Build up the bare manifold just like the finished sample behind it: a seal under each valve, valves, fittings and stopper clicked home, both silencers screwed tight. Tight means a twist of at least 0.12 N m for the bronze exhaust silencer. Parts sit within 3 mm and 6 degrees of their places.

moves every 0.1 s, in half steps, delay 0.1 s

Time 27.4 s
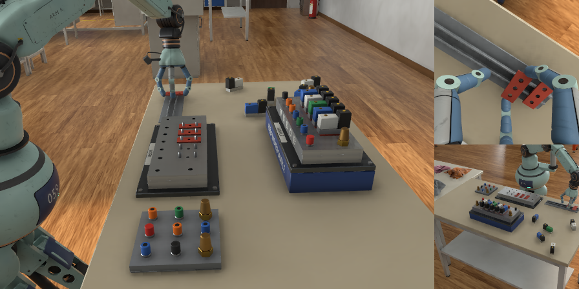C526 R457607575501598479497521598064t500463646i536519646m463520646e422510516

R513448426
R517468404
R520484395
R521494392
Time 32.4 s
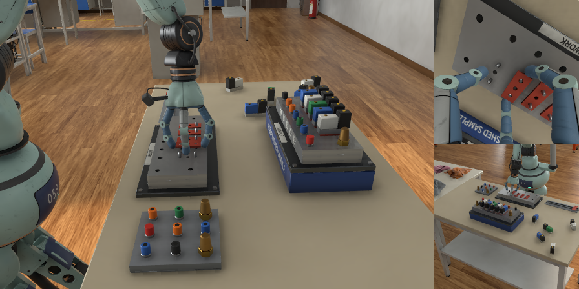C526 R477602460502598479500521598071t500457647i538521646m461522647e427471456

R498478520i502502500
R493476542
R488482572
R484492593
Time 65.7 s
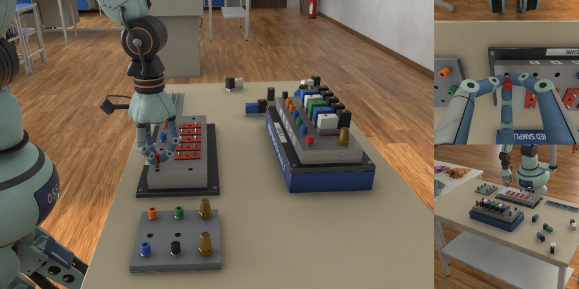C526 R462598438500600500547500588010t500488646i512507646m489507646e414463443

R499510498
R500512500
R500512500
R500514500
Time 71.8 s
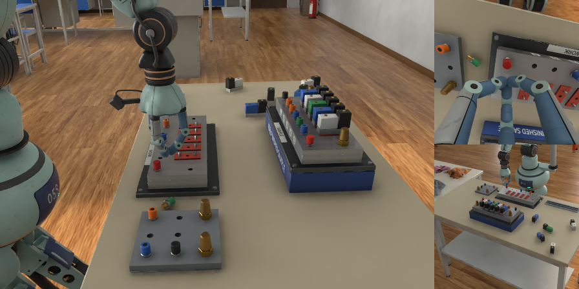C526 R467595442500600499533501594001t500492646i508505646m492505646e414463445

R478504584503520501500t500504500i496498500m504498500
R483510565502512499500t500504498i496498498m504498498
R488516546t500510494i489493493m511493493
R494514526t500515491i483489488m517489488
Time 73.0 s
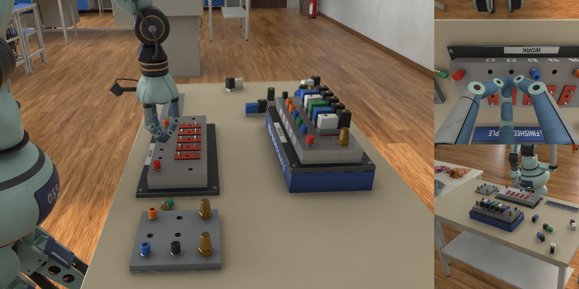C526 R462595459500600500547500588000t500494647i506504646m494504646e412462449

R512494402500520500500
R511500396498528501500
R512506393498530501500
R513512400498530501500m498501500
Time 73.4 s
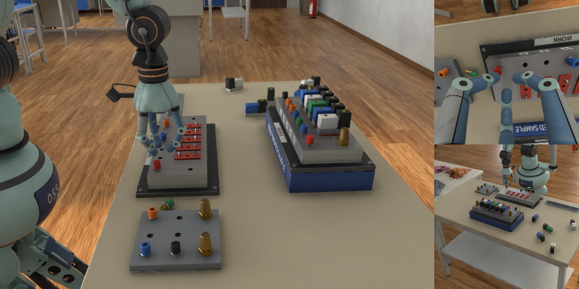C526 R464594439500600501560499580026t500478647i518510646m482510646e412462444

R512528409498528501500
R508542425497520499500
R505548455497512499500
R502544484
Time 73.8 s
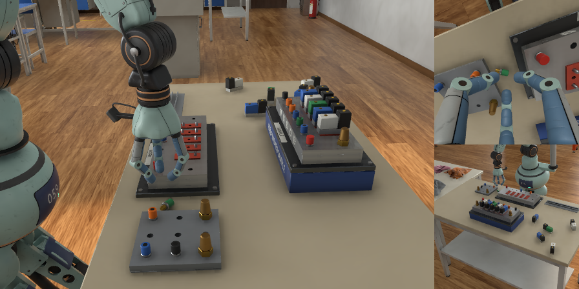C526 R467600419500600501574499567028t500478647i519511646m481511646e419466436

R501528497
hold
hold
hold
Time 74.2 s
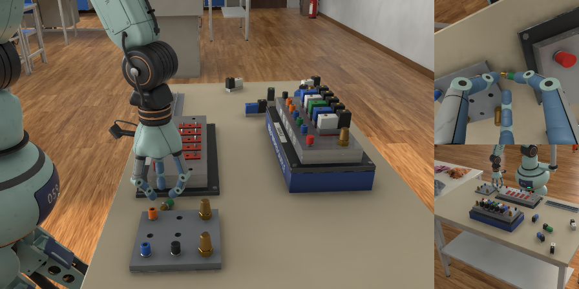C526 R467606417500600500576500566028t500478647i519511646m480511646e425469434

R502520499494504507500
R506538498489508511500
R506542498492506507500
R502536499499502503500
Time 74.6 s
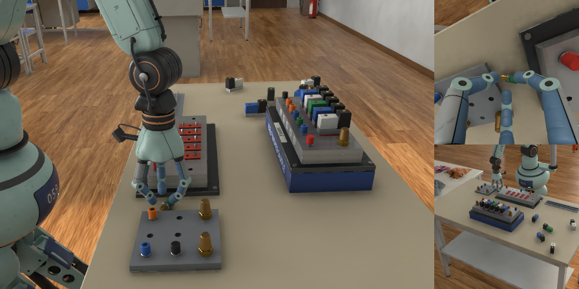C526 R467610417496600496577506563028t500478647i519511646m480511646e429472434

R498522501
hold
Ri501501501
hold
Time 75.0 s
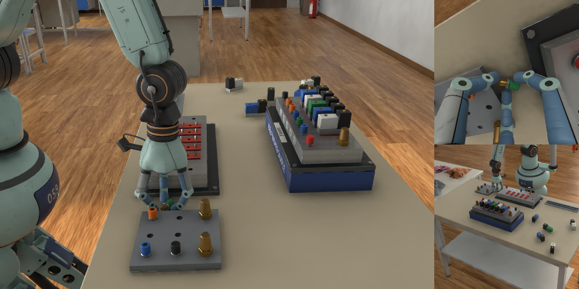C526 R468614417495600496578507563028t500478647i519511646m481511646e433475433

Rt500506500i496498501m504498501
Rt500511500i491495501m509495501
R499506498t500506500i495498500m505497500
Rt500503498i495498498m504498498
hold
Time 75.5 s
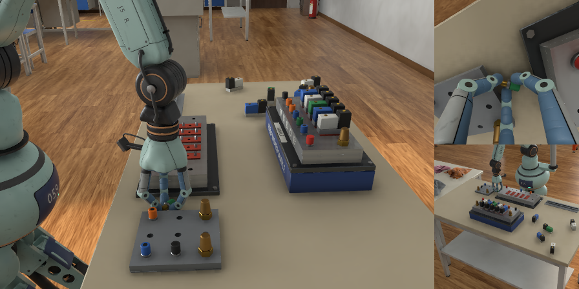C526 R468614417495600496578506563017t500485647i514508647m485509647e433475433

R498506501i497499498
hold
hold
R497502499
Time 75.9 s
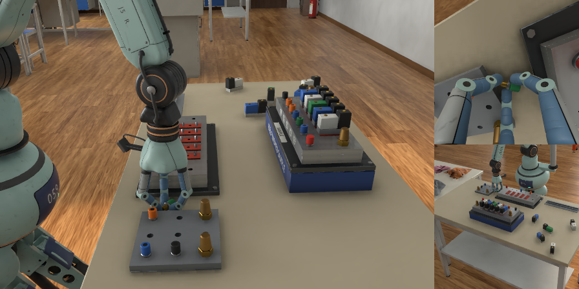C526 R468615417495600496578506563017t500484646i514507645m485509645e433475433

R497494499i498500500
R498484501
R500472500t500501500i497500499m503497499
R500462500
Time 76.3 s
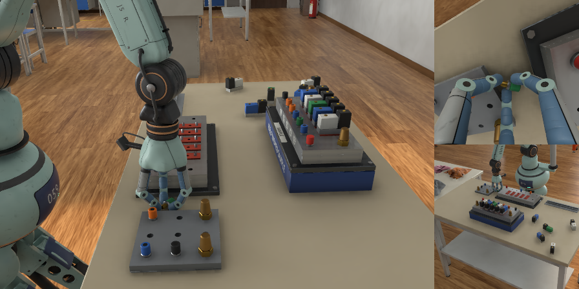C526 R468613417495600496578507563017t500484645i514508646m484509646e432474433

R500464500
R500472500
R500484500
Rm504499498
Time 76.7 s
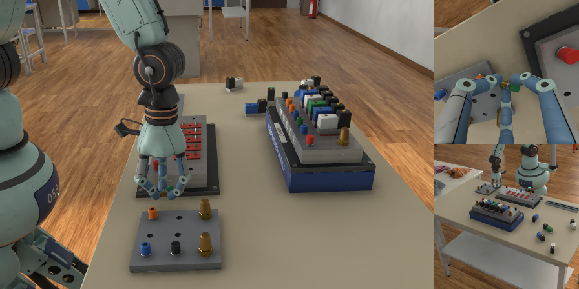C526 R468606417495600496578507563017t500484646i514508646m484508646e426470435

hold
Ri498500499
R502498499
R508480499m504498499
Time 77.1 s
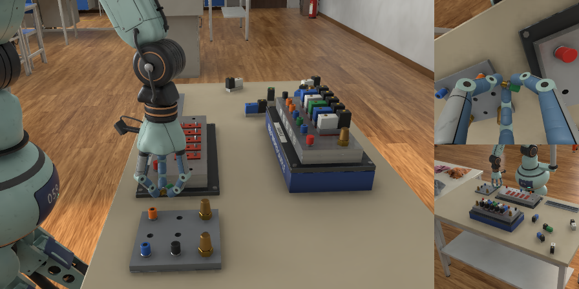C526 R468605417495600496578507563017t500484646i514508646m484508646e426470435

R518464497500498500500
R547464489500488500500
R577474482500474500500
R596486476503456501500
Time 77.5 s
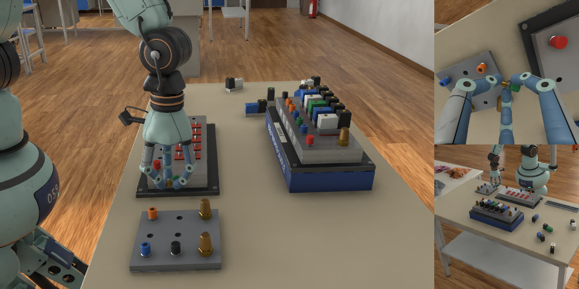C526 R473599415495600496575507566017t500484646i514508646m484508646e424469435

R604496475504442498500
R606506474504438498500m504498498
R604514475504436498500
R589534479501444497500
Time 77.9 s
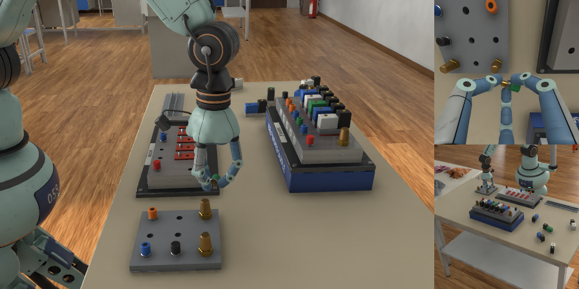C526 R495597410496600496544505590017t500484646i514508646m484508646e435477432

R570552482500454496500i498499499
R539554490501474497500
R514550497499490498500
R502536499
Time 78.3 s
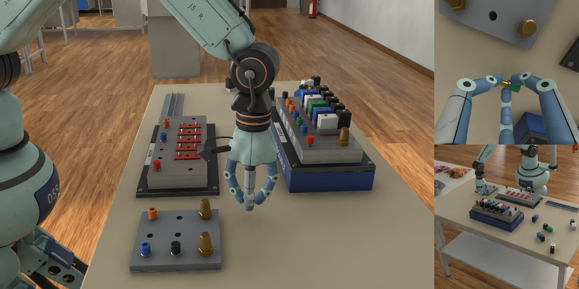C526 R510607407498600497512503599017t500484646i514508646m485508646e447490428

R500522500
R500518500
R498518501
R498514501
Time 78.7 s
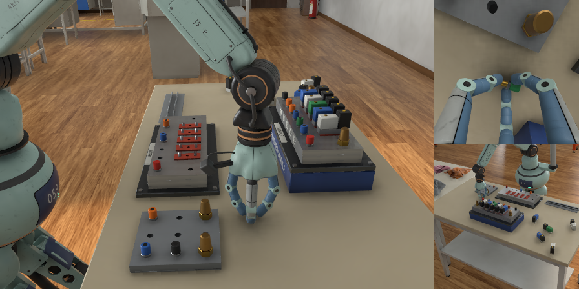C526 R511613406499600496511504599017t500484646i514508646m485508646e449493428

R500508500
Rm503499499
hold
Rt500502499
hold
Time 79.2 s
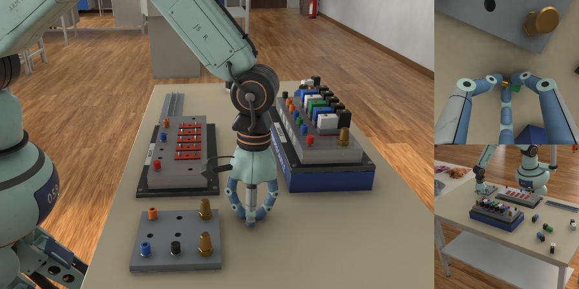C526 R511614406499600496511504599017t500484646i515508646m485508645e450494427

Ri498499500
Rt500501500i499500500m501500500
Rt500499500i501501500m499501500
Rt500496500i503502500m497502500
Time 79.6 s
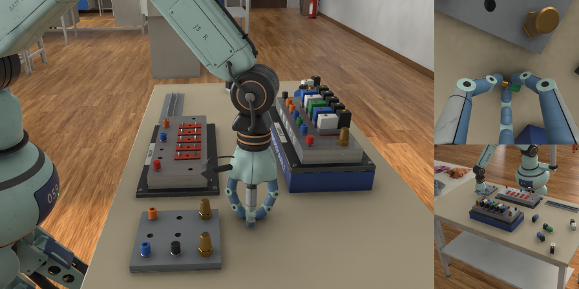C526 R511614406499600496511504599017t500484646i515508646m485508645e450494427

Rt500494500i505503500m495503500
Rt500491500i508505501m492505501
Ri509506502m491506502
Rt500496501i509506502m491506502
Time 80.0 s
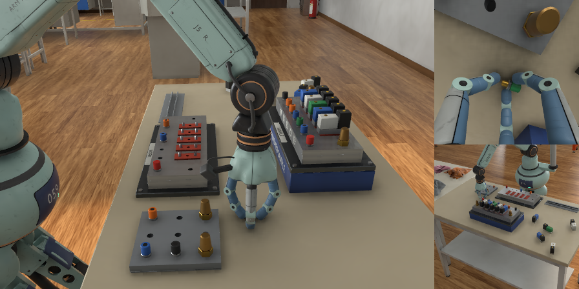C526 R511615406499600496511504599025t500478646i518510645m482510645e450494427

Ri508505502m491506502
hold
R500502500i506504502m494504502
R500494500m495503502
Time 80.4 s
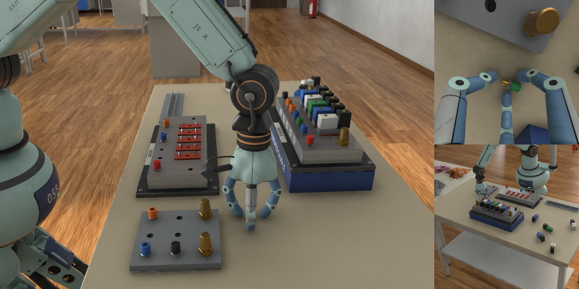C526 R511614406499600496511504599038t500474647i524514646m476514646e450494427

R500482500502500499500i504502501
R500472500504500498500i498499500m502499501
R499472498506500498500i495497499m505497499
R499484498i495497499
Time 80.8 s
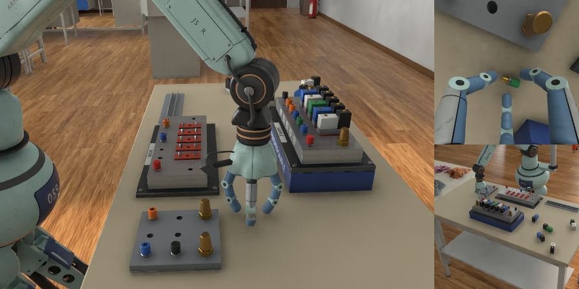C526 R511611406500600498511502599045t500474647i528516647m472517648e448491427

R500494500
Rm502499500
Ri499499500m501499500
R500498500t500503500i496498500m504498500
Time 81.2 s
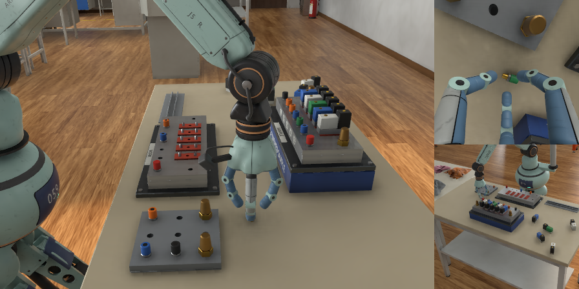C526 R511608406500600499511501599037t500474647i523514647m477514647e447490427

R500486506t500508497i492495497m508495497
R501476513496500500500t500503500i497498500m503498500
R500484515467496503500t500508497i490494496m510494496
R499496513436492502500t500498501i502501501m498501501
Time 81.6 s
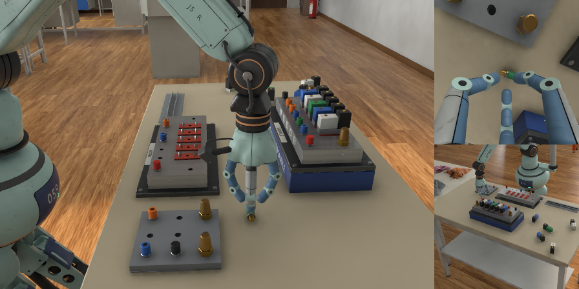C526 R511605408500600495511505599026t500479646i518510645m482510646e446488428

R500502515421490502500
R502504514419490503500i505503502
R505506511417490504500
R505506511419492503500
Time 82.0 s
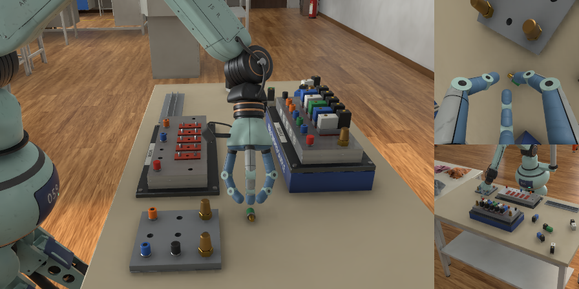C526 R510605409500581442503558581028t500478646i519511646m481511646e449490443

R505508513434494501500
R503512514451494503500
R500510506475498502500
R499504503491500499500
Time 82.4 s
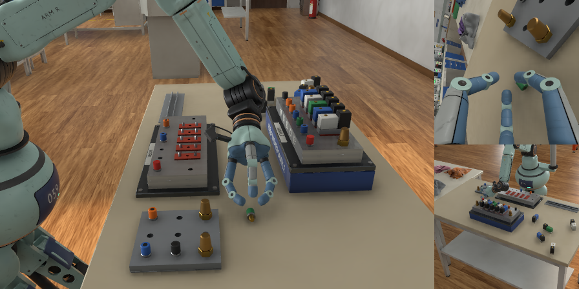C526 R511606411501550414499586550029t500478646i520511646m481511646e458505455

hold
hold
R499514498498498501500
R499526498498496501500
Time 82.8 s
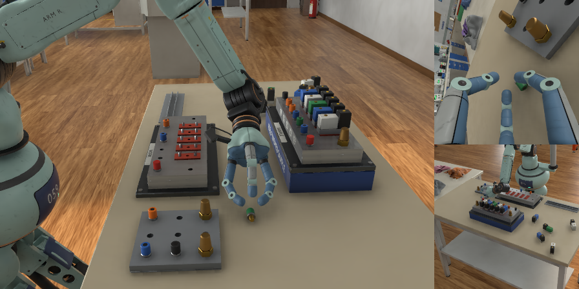C526 R511606411502548413500587548029t500478646i520511646m481511646e459506456

R500530500
R498524501
R498514501
hold
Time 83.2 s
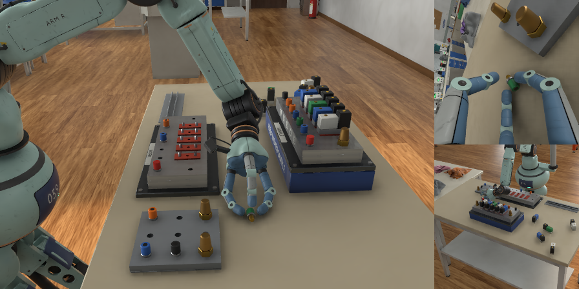C526 R511612411503548412499588548029t500478646i520511646m481511646e461510457

hold
hold
Rt500511500i491495500m509495500
R500502500
Rt500501499i498499499m502499499
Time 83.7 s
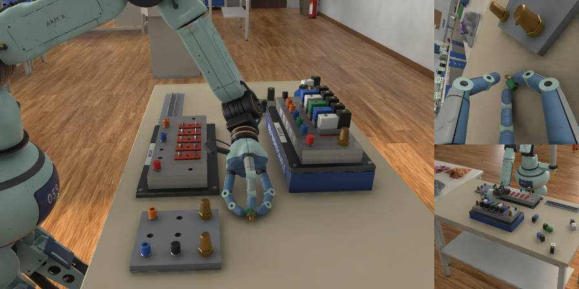C526 R511612411503548412499588548021t500483647i516509647m484510647e461511457

Rt500502499i496498498m504498498
Rt500501499
Rt500504499i494497498m505497498
Ri495498499m505498499
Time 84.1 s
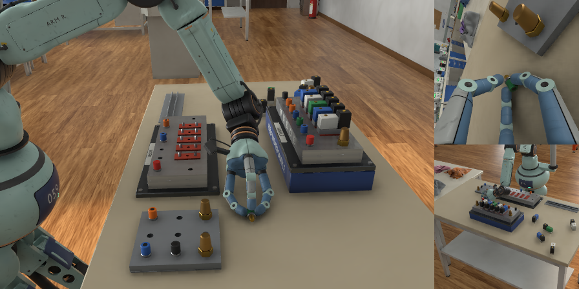C526 R511613411503548412499588548014t500486646i514507646m486507646e461511457

R500498500
R500490500t500501500
R500482500
R500470500
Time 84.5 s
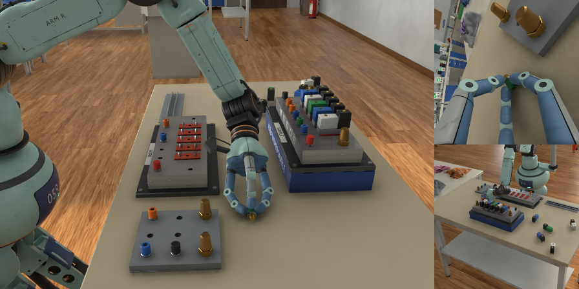C526 R511611411503548412499588548012t500488645i514506646m486507646e460510457

R500462500
R500464500
R502472499
R502484499
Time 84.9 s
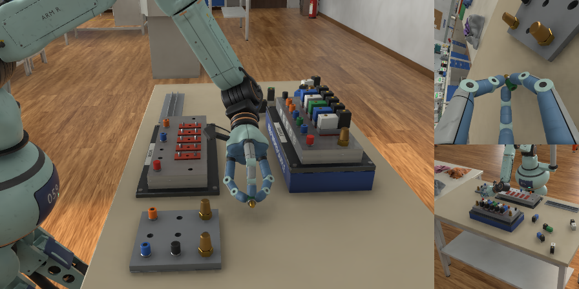C526 R511604411503548412499588548012t500488645i514506646m486507646e458505456

R500494500
hold
hold
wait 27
R499480503
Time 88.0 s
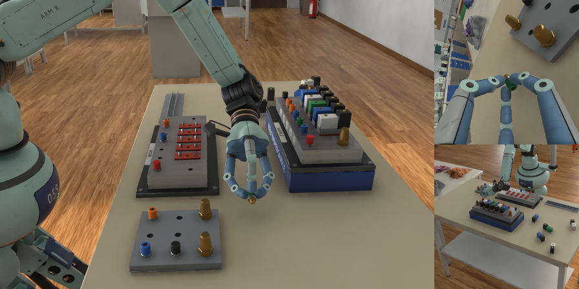C526 R511602411503548412499588548012t500488645i514506646m486507646e457504456

R492458507503500501500
R472454527515500500500
R451458548530500500500
R434468561553500502500
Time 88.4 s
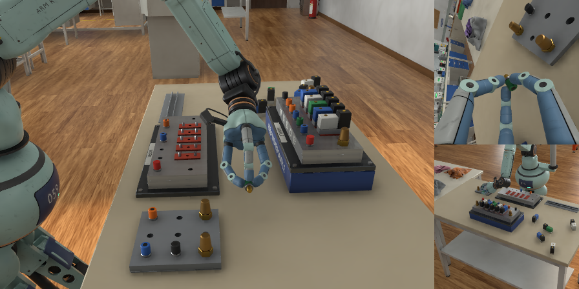C526 R508596413503552415498585552012t500488645i514506646m486507647e452496456

R424480568571500504500
R421488571581502503500
R425494570581502503500
R429496568581502503500
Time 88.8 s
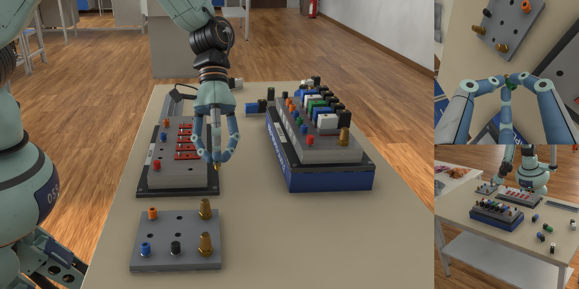C526 R492592429502585448497552585012t500488645i514506646m486506646e433475452

R429498568581502503500
R430500566581502503500
R431502563579500502500
R434506561570500502500
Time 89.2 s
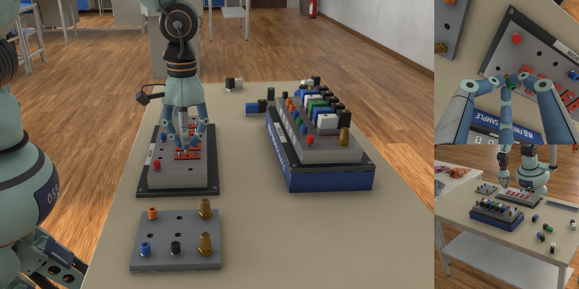C526 R476592445500600505497495600012t500488645i514506646m486506646e418465444

R438514560559502502500
R452524548539502501500
R475530528518500501500
R488522513
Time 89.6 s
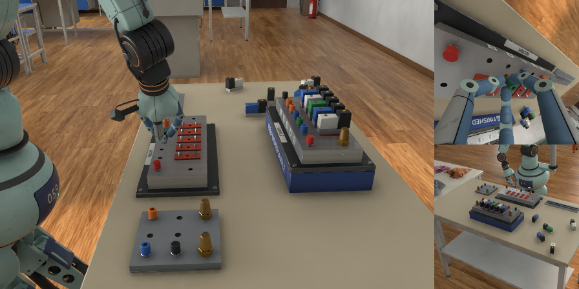C526 R463595459500590544497456590012t500488645i514506646m486506646e418465440

R495510504
R497502499502500499500
R500500500
hold
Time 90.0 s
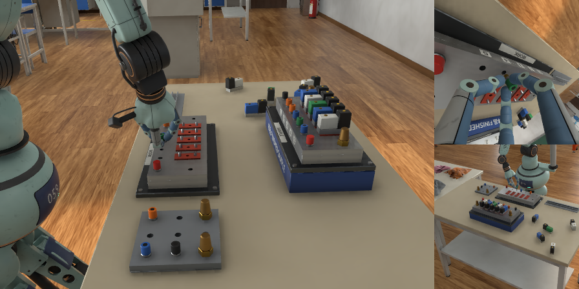C526 R461598460499588547497453588012t500488645i514506646m486506646e421466440

hold
hold
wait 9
R500504500
R500508500498500501500
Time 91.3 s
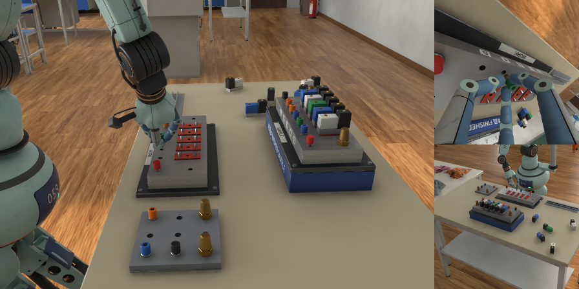C526 R462598461499588547497453588012t500488645i514506646m486506646e421467440

R501508502
R501506502
R500506500
R500506500
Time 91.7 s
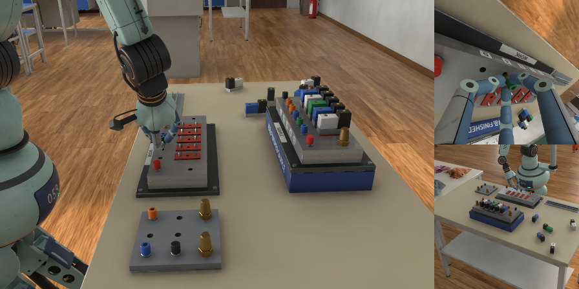C526 R462600461499588547497453588012t500488645i514506646m486506646e422467440

R500508500
R500510500
R500510500
R502508499m503499499
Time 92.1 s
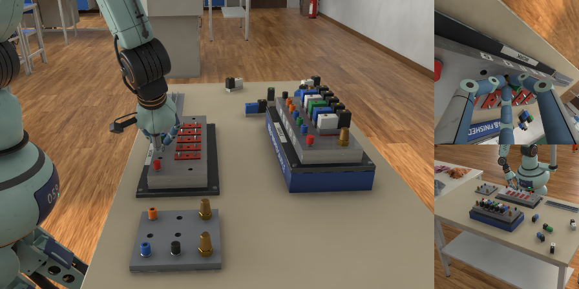C526 R462601461499588547497453588010t500488645i512507646m488506646e424468440

hold
Ri496497498
Rt500501500
R498500501t500500502i500500502m499500502
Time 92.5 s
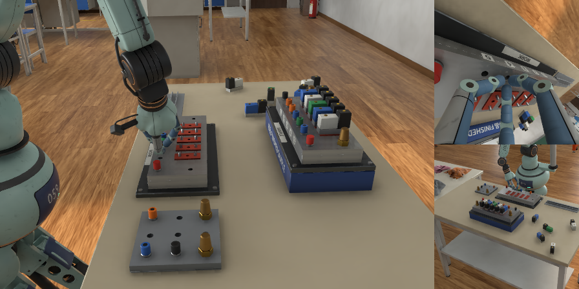C526 R462602461499588547497453588006t500488645i510506645m491505645e425469440

Rt500500501i499499500m501499500
Rt500501499i498499499m502499499
Rt500500501i500500501m500500501
R500494500m499501501
